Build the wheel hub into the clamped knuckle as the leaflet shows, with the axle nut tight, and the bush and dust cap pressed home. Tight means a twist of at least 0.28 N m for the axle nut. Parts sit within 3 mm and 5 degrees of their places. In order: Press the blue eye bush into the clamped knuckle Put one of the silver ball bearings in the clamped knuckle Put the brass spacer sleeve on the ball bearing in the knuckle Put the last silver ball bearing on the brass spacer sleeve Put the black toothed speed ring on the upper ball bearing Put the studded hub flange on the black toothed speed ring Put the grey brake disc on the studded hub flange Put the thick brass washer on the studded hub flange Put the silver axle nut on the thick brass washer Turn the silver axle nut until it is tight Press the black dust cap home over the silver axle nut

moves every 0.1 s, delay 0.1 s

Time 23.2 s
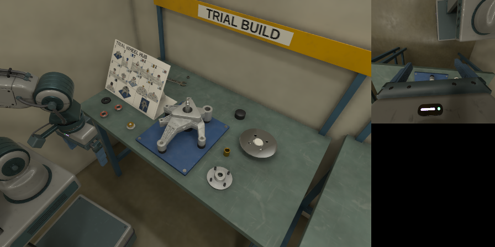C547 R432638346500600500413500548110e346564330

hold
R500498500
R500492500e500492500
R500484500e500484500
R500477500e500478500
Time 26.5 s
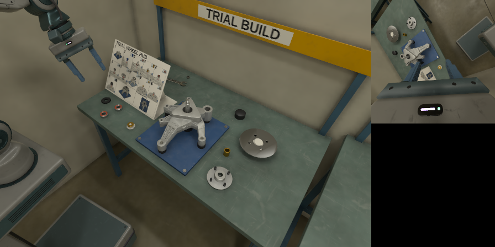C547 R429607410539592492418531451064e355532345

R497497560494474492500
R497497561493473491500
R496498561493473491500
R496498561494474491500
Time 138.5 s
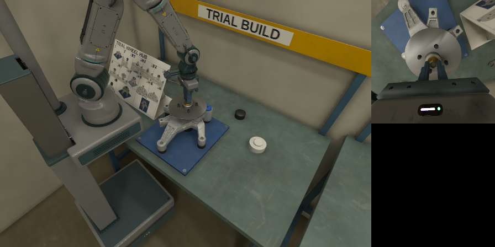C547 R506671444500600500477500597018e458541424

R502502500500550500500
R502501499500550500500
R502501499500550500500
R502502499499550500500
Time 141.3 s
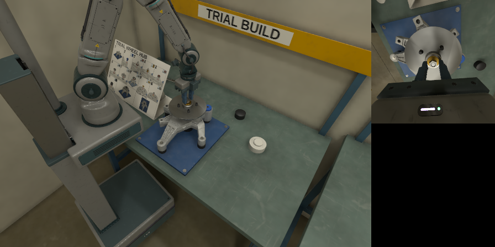C547 R506671444500600500555500584029e457541430

R500500499500438500500
R500500500500438500500e505501483
R500499500500438500500
R501499500500439500500
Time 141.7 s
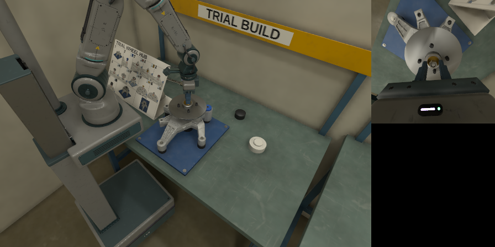C547 R506671444500600500471500596029e458541424

R500500500500439500500
R500500501500438500500
R500500500500438500500
R500500499500438500500
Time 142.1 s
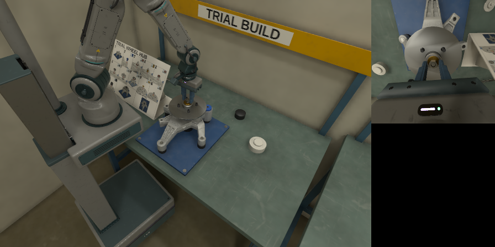C547 R507671444500600500408500539029e460542418

R500500500500438500500
R500500500500438500500e506505480
R500500500500438500500
R500500499500438500500
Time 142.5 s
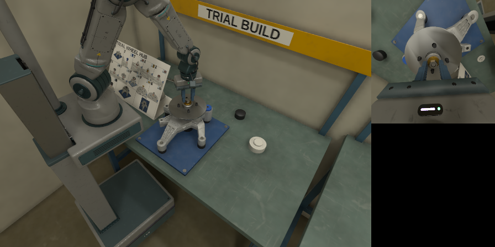C547 R506671444500600500411500455029e462544410

R500500500500439500500
R500500500500439500500
R500500500500438500500e508510475
R500499500500440500500
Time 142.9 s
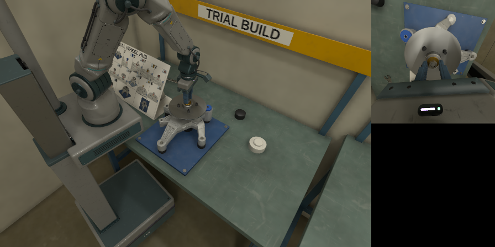C547 R506671444500600500477500403029e465547402

R501499500500450500500
R501500500500464500500
R500501500500480500500
R500500500500495500471
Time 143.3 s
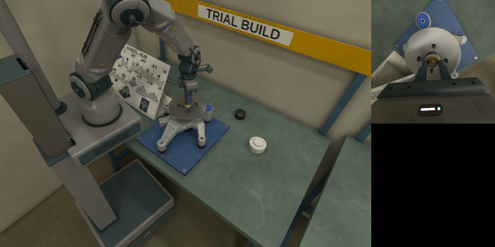C547 R507671444500600500531500405029e467550395

R499500501500511500500
R499500501500525500500
R500500499500542500500
R500500499500555500500
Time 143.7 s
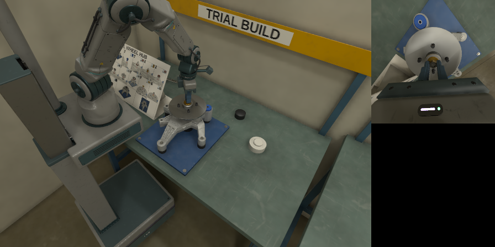C547 R506671444500600500500500400018e466548399

R500500499500561500500
R500500500500562500500
R500500500500562500500
R500500500500562500500
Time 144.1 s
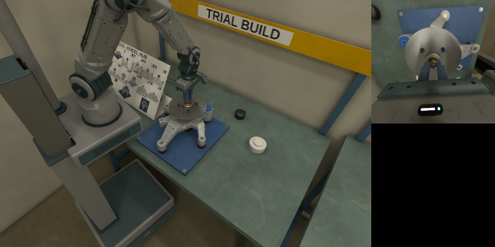C547 R506671444500600500424500435018e463544409

R500500500500562500500e495495518
R500500500500562500500
R500500500500562500500
R501500500500562500500
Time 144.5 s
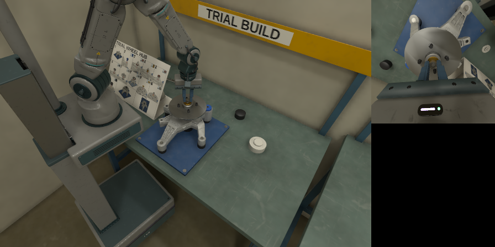C547 R506671444500600500401500517018e460542416

R501501500500562500500
R501501500500562500500
R501501500500562500500
R501501500500562500500
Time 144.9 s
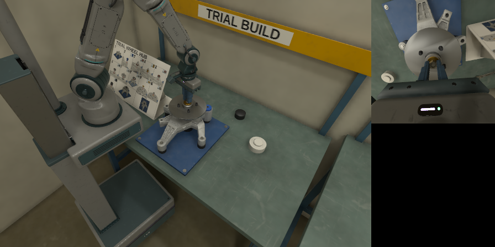C547 R506671444500600500450500587018e458541423

R502501500500561500500
R502501500500561500500e498500511
R502501500500562500500
R502501499500562500500
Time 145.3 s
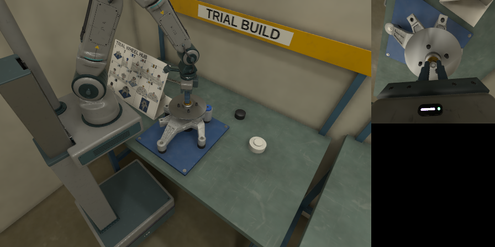C547 R506671444500600500534500594018e457541428

R502501499500562500500
R501501499500562500500
R501501499500562500500
R501501498500560500500
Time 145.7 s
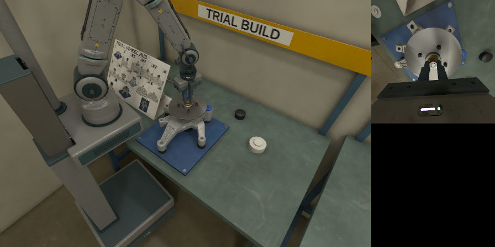C547 R506671444500600500594500535018e455541434

R501501498500550501500
R500501498499537501500
R500501498499520500500
hold
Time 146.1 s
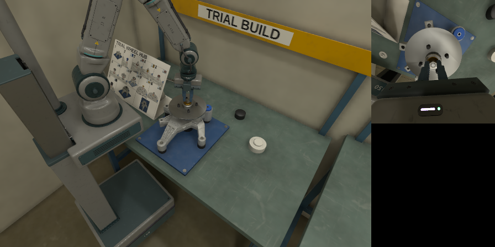C547 R506671444500600500598500481018e455541438

hold
hold
R500500500500500500500
hold
hold
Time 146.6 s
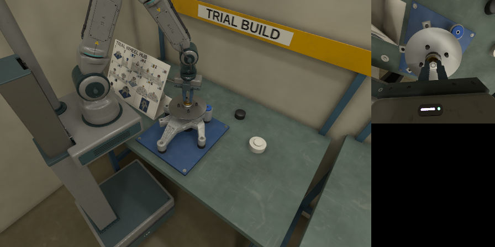C547 R506671444500600500598500479018e455541439

hold
R500500498500487500515
R500501498500473500511
R500501498500457500500
R500500500500446500500
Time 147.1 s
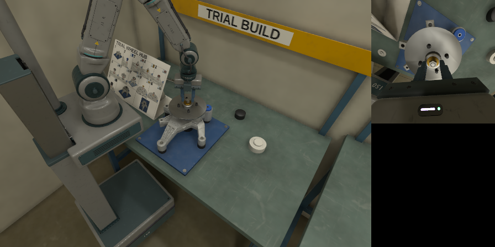C547 R506671444500600500600500503029e455541436

R500500500500439500500
R500500500500438500500
R500500500500438500500
R500499500500438500500
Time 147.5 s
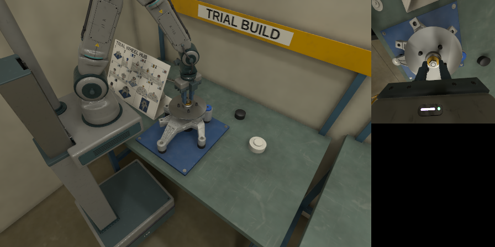C547 R506672444500600500564500577029e457541431

R500499500500438500500
R500500500500438500500
R500500500500438500500e505501483
R500500500500438500500
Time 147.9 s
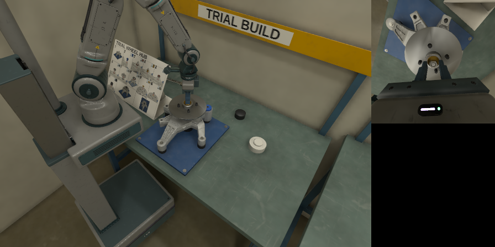C547 R506671444500600500482500598029e458541425

R500500499500438500500
R500500500500438500500
R500500500500439500500
R500500500500439500500
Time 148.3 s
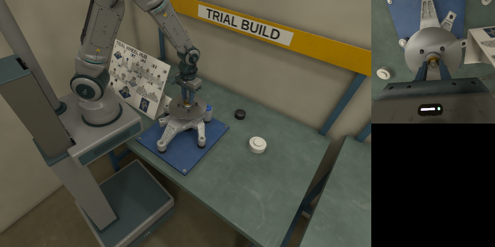C547 R506671444500600500408500539029e460542419

R500500500500438500500
R500500500500438500500
R500500500500438500500e507506478
R500500500500438500500
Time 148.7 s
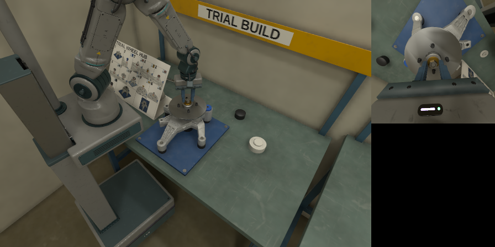C547 R506671444500600500406500465029e462543412

R501500500500438500500
R501500500500439500500
R500500500500439500500
R500500500500440500500
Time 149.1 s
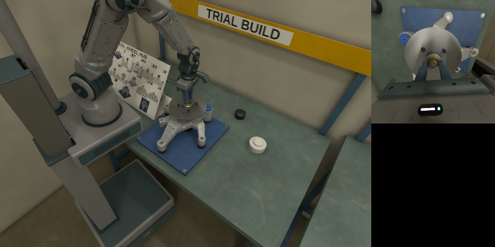C547 R507671444500600500466500406029e465546403

R500500500500450500500
R500500500500463500500
R500500500500480500500
R500500500500495500471
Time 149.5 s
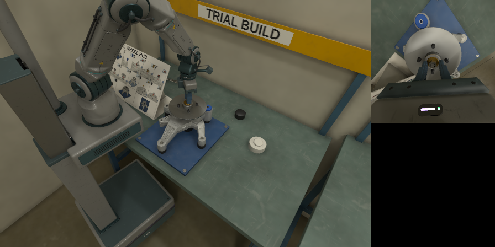C547 R507671444500600500530500405029e467549397

R500500500500512500500
R500500500500526500500
R499500500500542500500
R499500500500554500500
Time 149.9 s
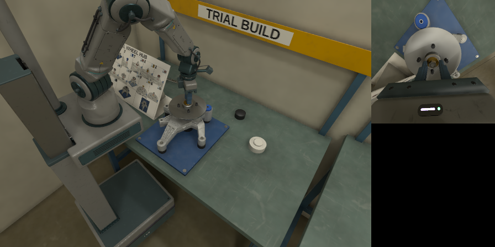C547 R507671444500600500509500400021e466547401

R500500499500561500500
R500500500500562500500
R500500500500562500500
R500500500500562500500
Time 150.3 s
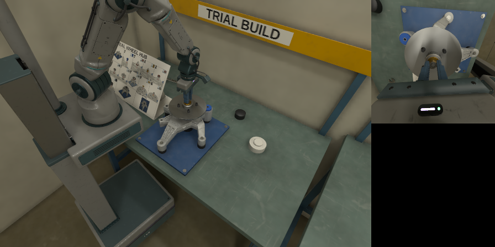C547 R506672444500600500431500428018e463544410

R500500500500562500500e495496516
R500500500500561500500
R500500500500561500500
R501500500500562500500
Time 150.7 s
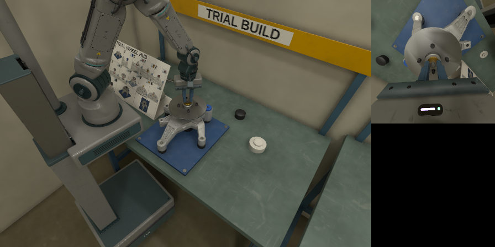C547 R506672444500600500400500506018e461542417

R501500500500562500500
R501500500500562500500
R501500500500562500500
R501500500500562500500
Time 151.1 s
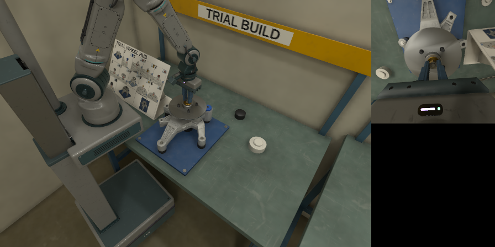C547 R506672444500600500440500580018e459541424

R501500500500562500500
R502500500500562500500
R502500500500562500500
R502500499500562500500
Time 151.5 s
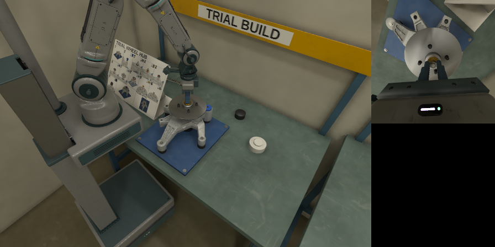C547 R506672444500600500523500597018e457541430

R501501499500562500500
R501501499500562500500e498501511
R501501499499562500500
R501501498499560500500
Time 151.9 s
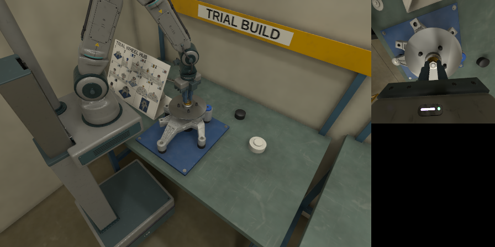C547 R506672444500600500590500545018e456541435

R501501498499549500500
R500501498500536500500
R500501498500520500500
R500501498499508500500
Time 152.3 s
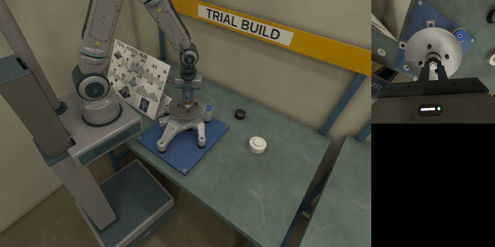C547 R506672444500600501599500483018e455541439

hold
hold
R500501498500487500515
R500501498500473500511
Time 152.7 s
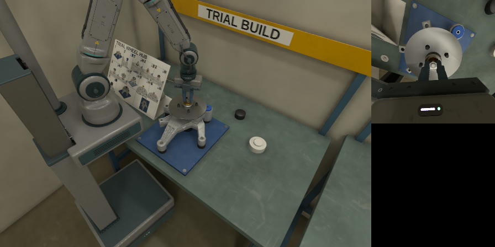C547 R507672444500600500599500485032e455541439

R500500499500457500500
R500500500499445500500
R500500500500439500500
R500500500500438500506
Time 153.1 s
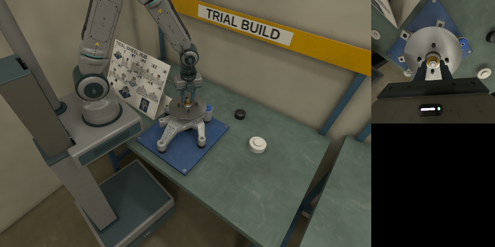C547 R507672444500600500590500543029e456541434

R500499500500438500500
R500500500500438500500e505500483
R500500500500438500500
R500500499500438500500
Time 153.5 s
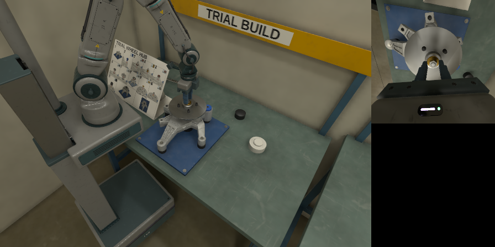C547 R506672444500600500525500597029e458541428

R499500500500438500500
R500500500500438500500
R500500500500438500500
R501500500500439500500
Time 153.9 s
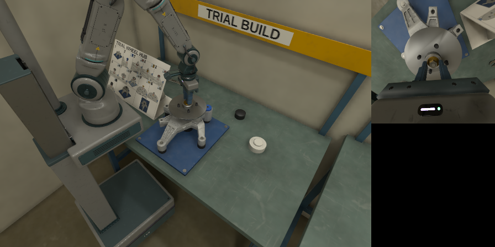C547 R506672444500600500442500581029e459541422

R500500500500439500500
R500500500500438500500e506504481
R500500500500438500500
R500500500500438500500
